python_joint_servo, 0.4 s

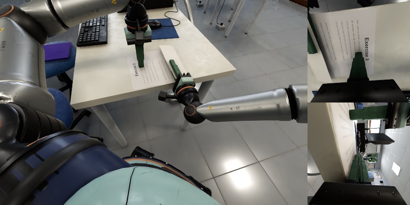R joints 100 -2 -128 103 -19 -66 -128, 489 170 760, 74 67 0, 10 -11 99, 2. L joints 100 57 -88 102 -83 99 -90, 434 282 753, 1 1 -100, -69 72 0, 0. Torso joints 75. Camera 102 35 1083, 49 27 -83, 49 -87 0
right.servo_j([1.741, -0.037, -2.229, 1.791, -0.329, -1.147, -2.229])
right.gripper.move(0.002)
left.servo_j([1.747, 0.994, -1.533, 1.786, -1.447, 1.734, -1.571])
left.gripper.move(0.000)
torso.move(0.075)

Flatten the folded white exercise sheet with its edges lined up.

right.servo_j([1.736, -0.037, -2.233, 1.788, -0.335, -1.149, -2.228])
right.gripper.move(0.000)
left.servo_j([1.742, 0.994, -1.537, 1.787, -1.450, 1.730, -1.571])
